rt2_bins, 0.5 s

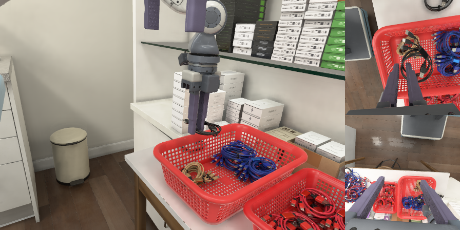R 564 -230 402, 0 0 -100, 0 100 0, 80. L 742 -82 173, -1 0 -100, 100 0 -1, 14. Camera 419 -463 392, 52 78 -36, 84 -54 5

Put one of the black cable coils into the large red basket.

0 128 128 128 128 128 128 0 139 88 94 128 128 128 224
